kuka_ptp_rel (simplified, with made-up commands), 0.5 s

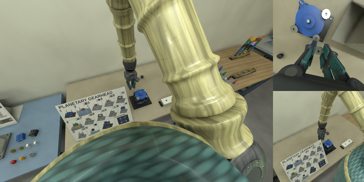R joints 136 -11 -2 121 -147 18 -31, 617 -178 163, 0 0 -100, -10 100 0, 21. Torso joints 803. Base. Head -21 53. Camera 119 -27 792, 55 -22 -80, -37 -93 0

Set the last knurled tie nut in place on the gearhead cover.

PTP_REL {A1 2.09, A2 8.60, A3 -3.79, A4 10.42, A5 7.46, A6 -8.68, A7 -33.69}
GRIP(0.0)
SET_torso({t1 0.8})
